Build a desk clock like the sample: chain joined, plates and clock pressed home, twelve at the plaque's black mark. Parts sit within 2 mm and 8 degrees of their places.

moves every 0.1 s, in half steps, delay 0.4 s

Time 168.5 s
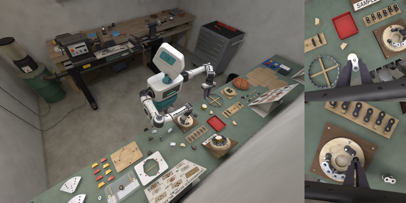C552 R576797411500600500433500426006e510724375 L638762461507596474404499471023e652727545

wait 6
R500484498
R497466496
R491452495500502500500
R482450490500506500500e481468497
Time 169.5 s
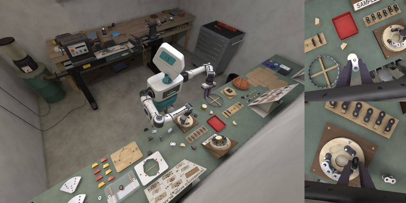C552 R576797411500600500433500426024e510724375 L638762461507596474404499471023e652727545

R469460478500510500500
R455474470500514500500
R444488462500518500500
R437496456500520502500
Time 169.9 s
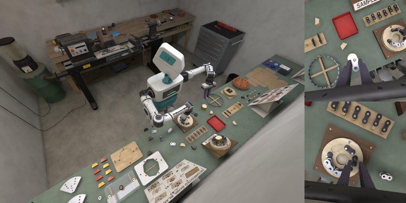C552 R575790411500600500432500427024e509721375 L638762461507596474404499471023e652727545

R433500453500520502500
R433500453500520502500
R433500453500520502500e421500497
R431500455500520500500e420498503
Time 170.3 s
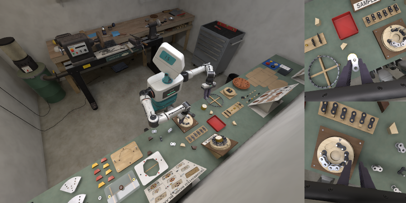C552 R566784404501600500425501434024e498717372 L638762461507596474404499471023e652727545

R433500455500520500500
R433500453500522502500
R430500451498522502500
R430498451498520502500
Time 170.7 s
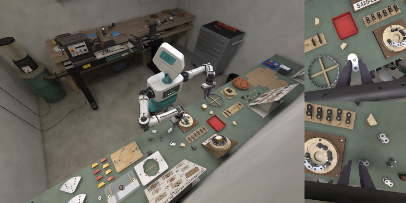C552 R551784394500600500416500446024e480718370 L638762461507596474404499471023e652727545

R433500453500520502500
R435504457500520500500
R442514462500518500500
R453526468500514502500e458508518
